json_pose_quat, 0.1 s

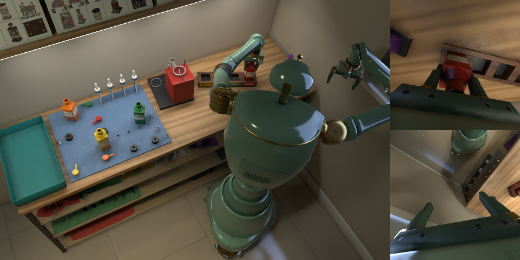R 397 -261 1186, 0 0 -100, 0 100 0, 110. L 601 192 918, 0 -1 -100, -37 93 -1, 56. Base. Camera -911 89 2451, 53 15 -83, 32 -95 4
{"right": {"position": [0.397, -0.261, 1.186], "rotation": [0.001, 0.000, 1.000, -0.001], "gripper": 0.110}, "left": {"position": [0.601, 0.192, 0.918], "rotation": [0.002, 0.189, -0.982, 0.003], "gripper": 0.056}, "base": [0.000, 0.000, 0.000]}

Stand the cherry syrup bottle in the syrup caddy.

{"left": {"position": [0.600, 0.191, 0.908], "rotation": [0.002, 0.188, -0.982, 0.000], "gripper": 0.046}}
